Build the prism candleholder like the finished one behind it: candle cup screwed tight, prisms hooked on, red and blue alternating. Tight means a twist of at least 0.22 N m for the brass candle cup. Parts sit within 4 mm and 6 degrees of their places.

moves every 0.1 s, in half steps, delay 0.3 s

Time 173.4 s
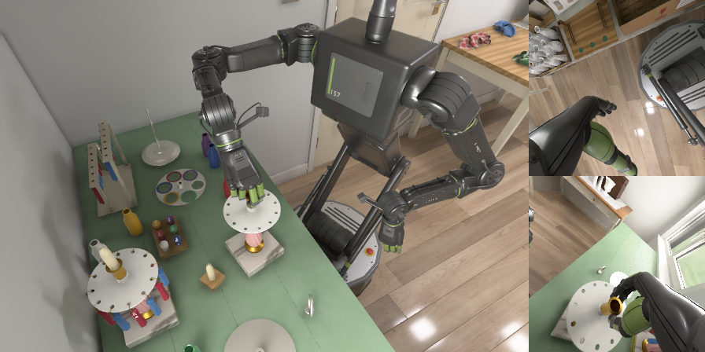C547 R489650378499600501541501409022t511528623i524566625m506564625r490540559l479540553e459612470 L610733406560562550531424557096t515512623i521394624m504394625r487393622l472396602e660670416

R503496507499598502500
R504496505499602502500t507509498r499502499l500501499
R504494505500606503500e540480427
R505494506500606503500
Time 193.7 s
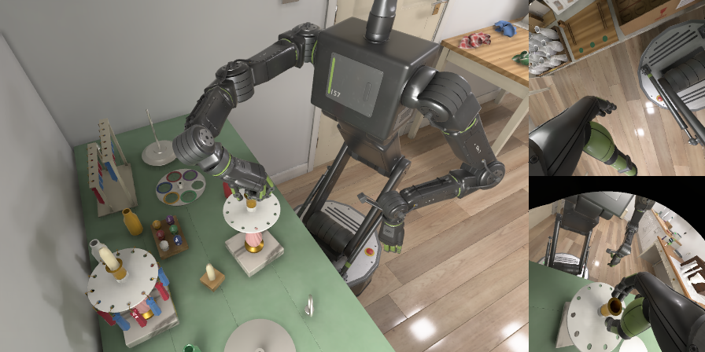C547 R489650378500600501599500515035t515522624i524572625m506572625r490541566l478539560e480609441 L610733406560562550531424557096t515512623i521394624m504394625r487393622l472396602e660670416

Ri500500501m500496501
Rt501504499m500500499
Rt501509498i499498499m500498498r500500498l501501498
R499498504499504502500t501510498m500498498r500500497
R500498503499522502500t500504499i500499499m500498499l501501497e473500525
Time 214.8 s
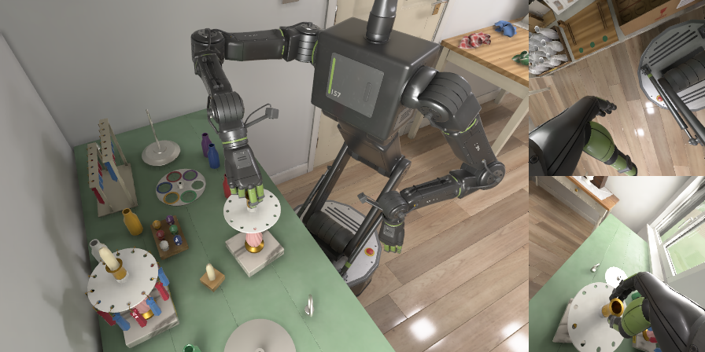C547 R490650378500600500533500406022t511527624i525562625m507565626r490542556l478541551e459601472 L610733406560562550531424557096t515512623i521394624m504394625r487393622l472396602e660671416

R493496503499518502500
R493496503500528500500t510535485r499500500
R493496503500522500500
Rt513534485
hold
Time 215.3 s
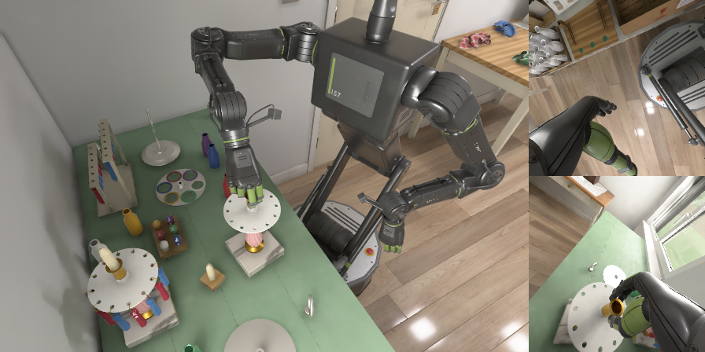C547 R490650378500600500525500403021t511527624i525562625m507565626r490543556l478542551e459600473 L610733406560562550531424557096t515512623i521394624m504394625r487393622l472396602e660671416

hold
R494496505499518502500t514534486i496481492m499479490
R494496505499532502500e504474501
R495496504502524501500
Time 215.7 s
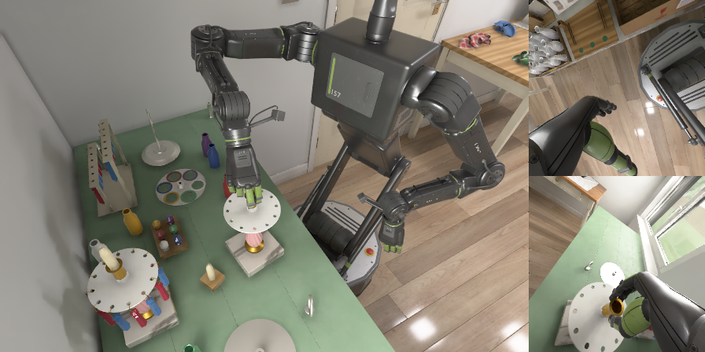C547 R490650378501600500520500402021t511528623i525562625m507565626r490543556l478542551e459598473 L610733406560562550531424557096t515512623i521394624m504394625r487393622l472396602e660671416

R495496504502510501500t515534485m496478489
hold
Rt516535485i494481492
R495494504500506500500
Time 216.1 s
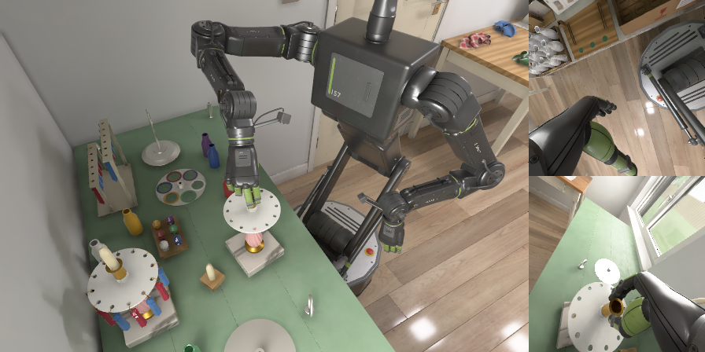C547 R490650378500600500506500400020t511528623i526562625m510565626r490543556l478542551e460595473 L610733406560562550531424557096t515512623i521394624m504394625r487393622l472396602e660671416

R495494504500520500500t517534485m499479490
R495494504499530502500
R495494504499524502500
R494494505t517535484
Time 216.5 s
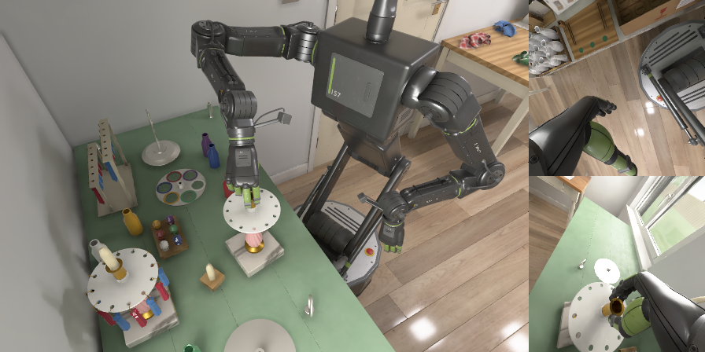C547 R490650378501600500504500400020t511528623i525562625m506565626r490543556l478542551e460595473 L610733406560562550531424557096t515512623i521394624m504394625r487393622l472396602e660671416

hold
hold
Rt513527491i496485495m499483493
Rt505510498i499495498m500494498
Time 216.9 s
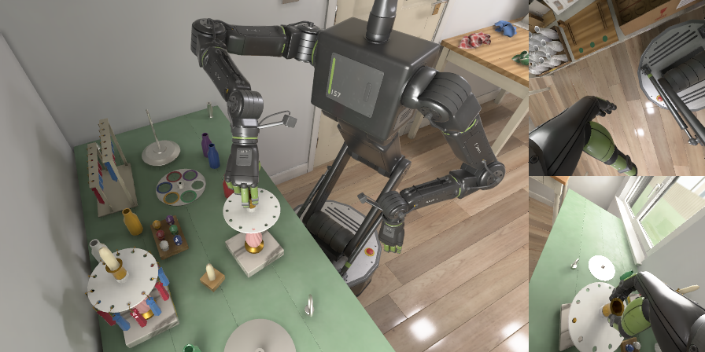C547 R490650378500600499493499400021t512528624i525562625m506565626r490543556l478542551e460594472 L610733406560562550531424557096t515512623i521394624m504394625r487393622l472396602e660671416

Rt500499500i500501500m500501500
Rt500497500i500503500m500503500
Rt501495500i499504500m500504500
Rt502487500i499513499m500512499r500498504l501498504
Rt502490501i498513499r500499504l500499503
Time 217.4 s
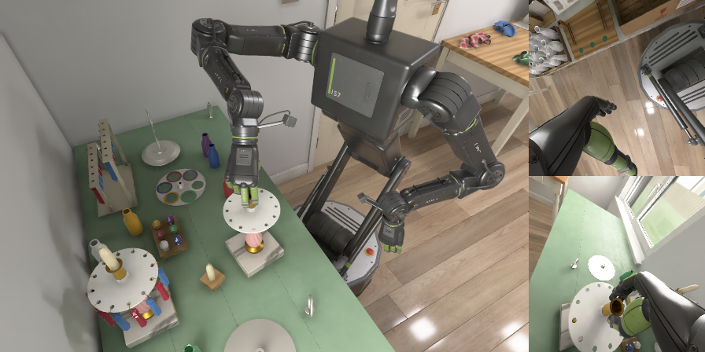C547 R490650378500600499492499400024t511527624i526565626m506568626r490543556l478542551e460594472 L610733406560562550531424557096t515512623i521394624m504394625r487393622l472396602e660671416

Rt502494500i498512499m500506499r500498507l501498506
Ri499503500
Rt501501500i500498500r500500504l500500502
Rr500500502l500500502
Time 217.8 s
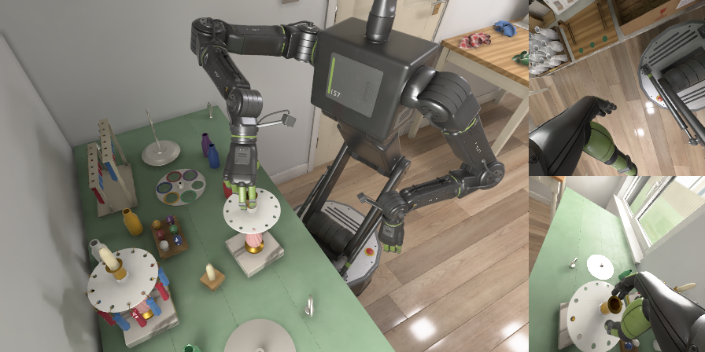C547 R489650379500600499491499400048t513516624i524578625m506579626r490541559l478540554e460593472 L609733406560562550531424557096t515512623i521394624m504394625r487393622l472396602e660671416

Rr500500502
Rl501499503
Rr500500502l501500501
Rl501500501
hold
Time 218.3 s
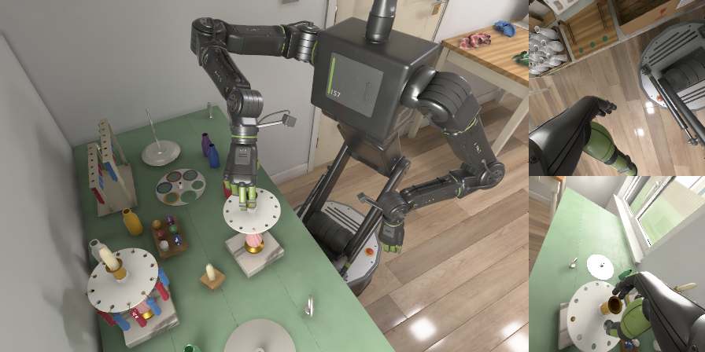C547 R489650378500600500491500400047t514516624i524578625m506578625r490541565l478539558e460593472 L610733406560562550531424557096t515512623i521394624m504394625r487393622l472396602e660670416

R500492503
R500484503
R500474503
R499468502
R499464502
R502464501
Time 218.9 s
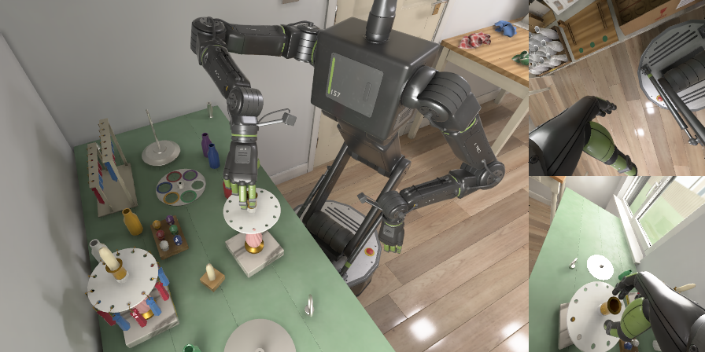C547 R489648378500600499491499400047t514516624i524578625m506578625r490541566l479539559e460593472 L610733406560562550531424557096t515512623i521394624m504394625r487393622l472396602e660670416

R500476503
R500492503
hold
hold
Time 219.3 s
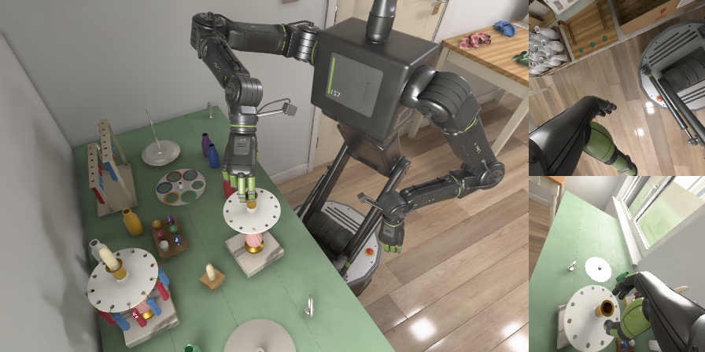C547 R489641378500600499491499400047t514516624i524578625m506578625r490541566l479539559e461590473 L610733406560562550531424557096t515512623i521394624m504394625r487393622l472396602e660670416

Rt501499500i500501501m500499500
Rt500493501i498508502m500490497
Rt500483501i495518501m499472478
Rt500476500i493522499m500470463
Rt501478498i494519497m501478458
Ri496511497m501493474
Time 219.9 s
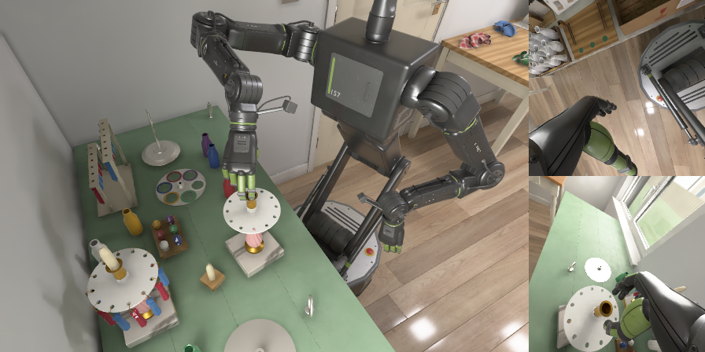C547 R489641378500600500491500400048t515515625i524580626m506576625r490541566l479539559e461589473 L610733406560562550531424557096t515512623i521394624m504394625r487393622l472396602e660670416

Rm500497489
Rm500499494
hold
B499496502
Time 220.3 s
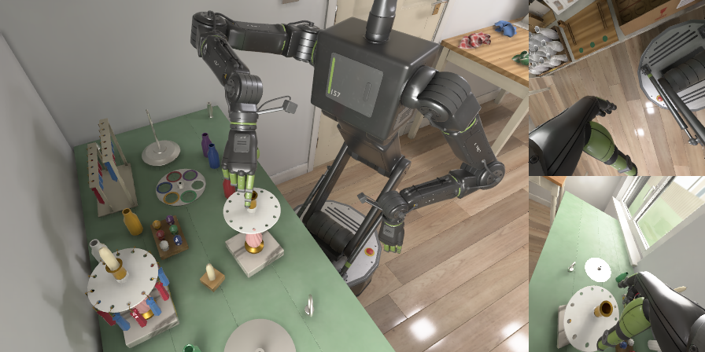C547 R489641379500600500491500400070t515489624i516605624m506544581r490541566l479539559e461589473 L610733406560562550531424557096t515512623i521394624m504394625r487393622l472396602e660670416

B496486510
B492472520
R496496512500500500500 B489459529
B487449535
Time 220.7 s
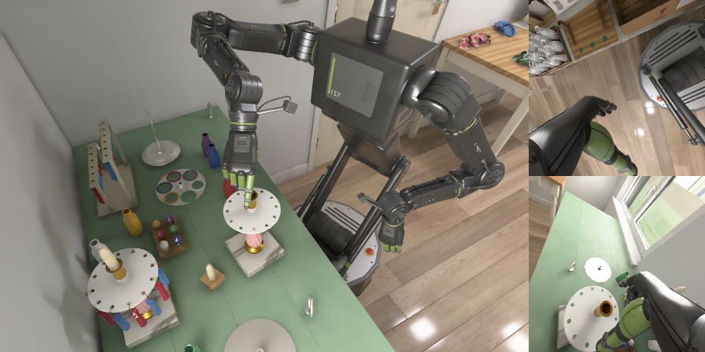C547 R489641378500600500491500400072t516488623i516606624m506543575r490541566l479539559e461589473 L610733407560562550531424557096t515512623i521394624m504394625r487393622l472396602e660670417

B486444539
B486444539
R503500495 B488448536
B490457531
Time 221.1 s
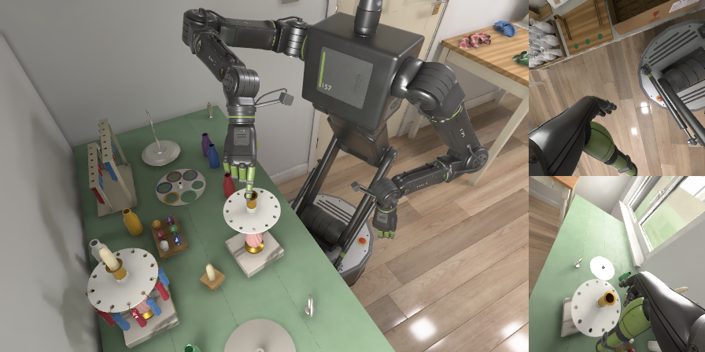C547 R488640387500600500499500400072t516488623i516606624m506543575r490541566l479539559e452589479 L606733424556562555527424559096t515512623i521394624m504394625r487393622l472396602e655671438

B492470523
B495484512
hold
hold
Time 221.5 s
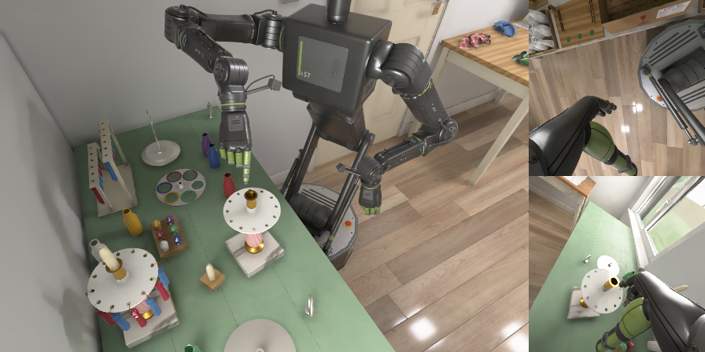C547 R485640398500600500510500401072t516488623i516606624m506543575r490541566l479539559e440589484 L598732448550562561520424562096t515512623i521394624m504394625r487393622l472396602e646670466

hold
hold
hold
hold
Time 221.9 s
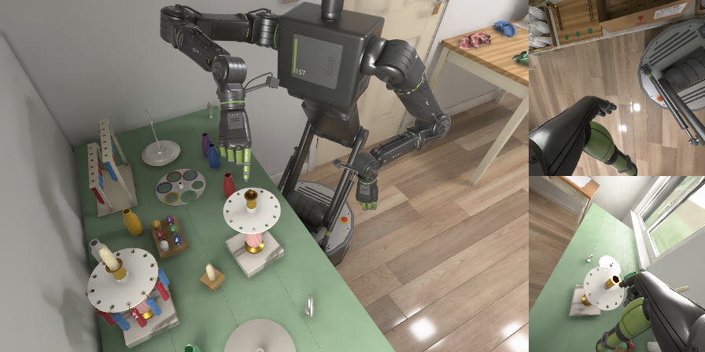C547 R485640399500600500512500401072t516488623i516606624m506543575r490541566l479539559e438589484 L597733451548562562519424562096t515512623i521394624m504394625r487393622l472396602e645670472

hold
hold
hold
R481502506500504500500t499515501i499489501
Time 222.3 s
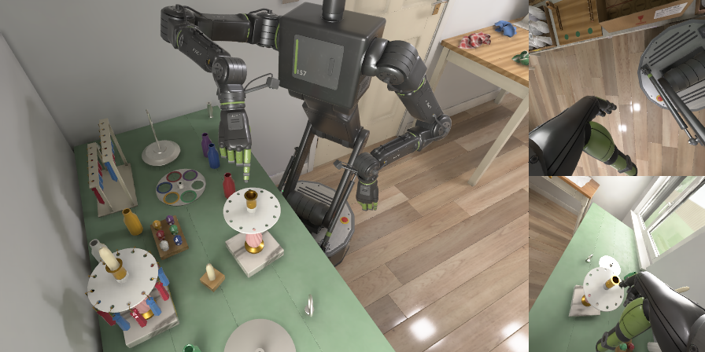C547 R485640399500600500512500401072t516488623i516606624m506543575r490541566l479539559e438589485 L597733451548562562519424562096t515512623i521394624m504394625r487393622l472396602e644671472

R457506511502510501500t499516501i499488502
R437510519503516500500t500514498i500487501
R424512524503520500500t500509493i500487491
R412512530504524501500t501511485i500489488e475504546
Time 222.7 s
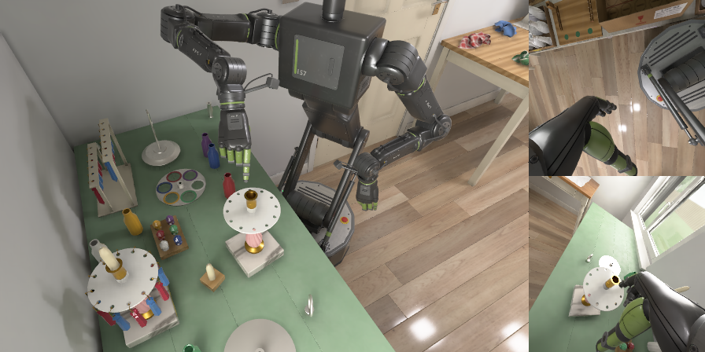C547 R484641399500600500511500401068t515491624i515603624m506543575r490541566l479539559e437590486 L597733451548562562519424562096t515512623i521394624m504394625r487393622l472396602e644670472

R406512536504526501500t501510485i501489483e476500551
R404510537506526499500t501512489i501490489
R402510541506528499500t501512495i502490494
R403508544506528499500i502490499
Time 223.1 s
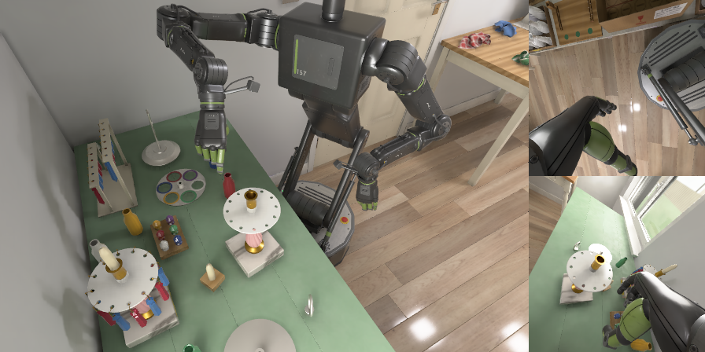C547 R468644404500600503496503400039t515509618i515583618m506543575r490541566l479539559e432591494 L597733451548562562519424562096t515512623i521394624m504394625r487393622l472396602e644671472

R405508547504528501500t501508499i501495500
R406508549506528499500i500495500e487504550
R406508549506530499500t500495500i500499500m500500499e489504546
R406506549506530499500t499498499i500495498m500500497r500500497l500500498e490508545
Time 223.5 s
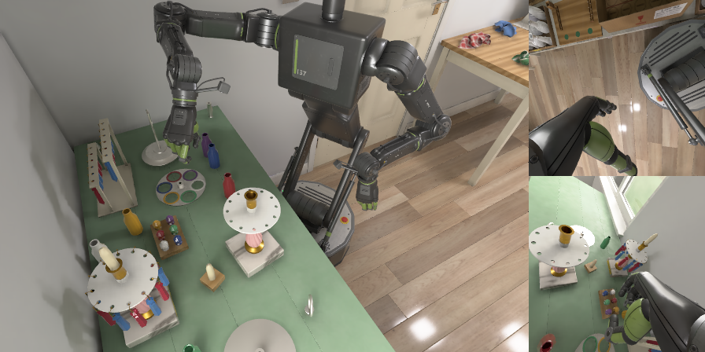C547 R446646413502600506476507403019t517523607i517571608m506543575r490541566l479539559e427593506 L597733451548562562519424562096t515512623i521394624m504394625r487393622l472396602e644671472

R407508551506528499500t500501500i500498500m500501500r500499500l500500501e493506541
R408508553504528498500t500503500m500500501l500500501
R410506554504528498500i500501501r500500501
R412508555506528499500t500501499i500497499m500500499l500500499
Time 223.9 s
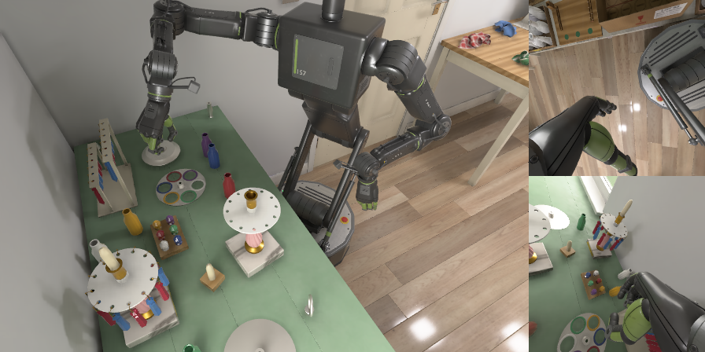C547 R426648424505599510455511411017t517524606i517567607m506543574r490541566l479539559e424595516 L597733451548562562519424562096t515512623i521394624m504394625r487393622l472396602e644670472

R412506555504530498500t500502500i500499500m500501500l501500500
R412506558504530498500i500498499m500500499l500500499e499504526
R413506560504528498500i500501501m500500501l501500500e499500522
R413506560504528498500
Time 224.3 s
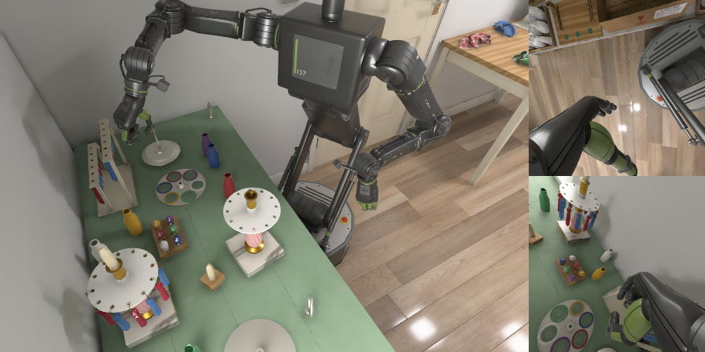C547 R406650436509599511438515423013t517527606i517566608m506543574r490540566l478539560e423597525 L597733452548562562519424562096t515512623i521394624m504394625r487393622l472396602e644670472

R414508562503530495500
R420508561503528495500
R423510560504526498500
R431512556503524500500
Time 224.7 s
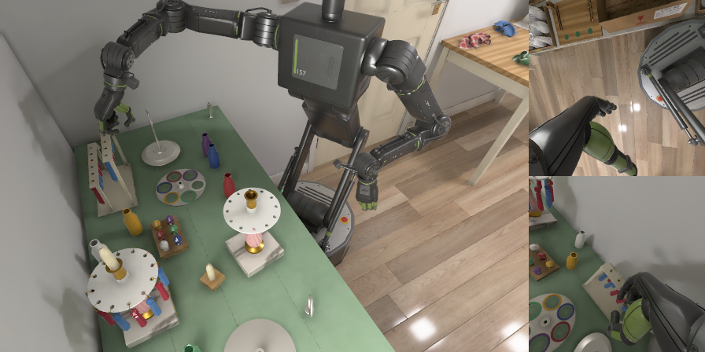C547 R386652449515598511423519439011t517529606i518565608m506544574r490540566l479539559e423599530 L597733452548562562519424562096t515512623i521394624m504394625r487393622l472396602e644670472

R442512550501522498500
R459516540501516498500
R474516526501510498500e501500498
R489510512
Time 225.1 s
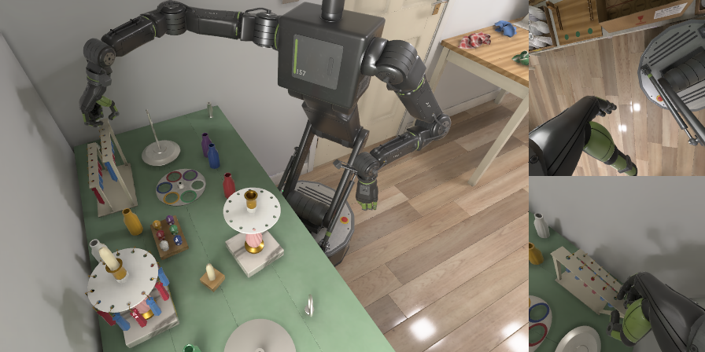C547 R369655462520597510413523456011t517529606i518565608m506544574r490540566l479539559e423601532 L597733452548562562519424562096t515512623i521394624m504394625r487393622l472396602e644670472

R499500502500502503500
hold
hold
hold
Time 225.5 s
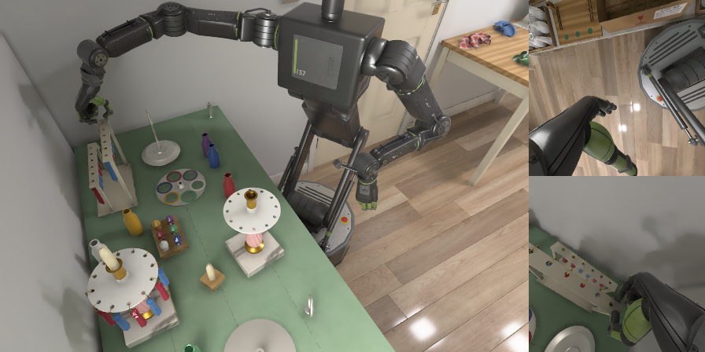C547 R363659469523597509410524464011t517529606i518565608m506544574r490540566l479539559e423602531 L597733452548562562519424562096t515512623i521394624m504394625r487393622l472396602e644671472

hold
R504496498
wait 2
R502496497
hold
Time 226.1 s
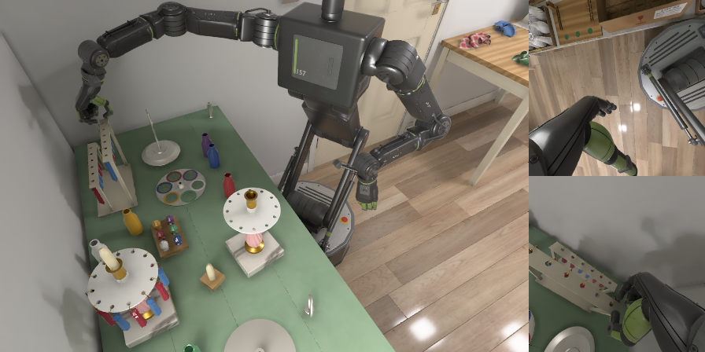C547 R363659469522597509409524465011t517529606i518565608m506544574r490540566l479539559e423602532 L597733452548562562519424562096t515512623i521394624m504394625r487393622l472396602e644671472

R503498500
R501500498
R497506493501498498500
R497508488
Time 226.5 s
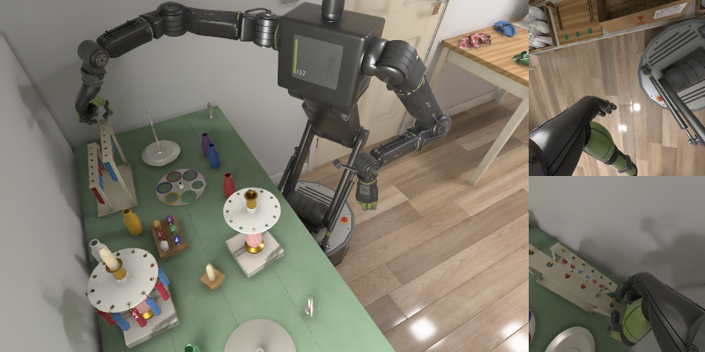C547 R363659468522597509409524465011t517529606i518565608m506544574r490540566l479539559e423602531 L597733452548562562519424562096t515512623i521394624m504394625r487393622l472396602e644671472

R498508489
R499508494
R500506500
R503504500
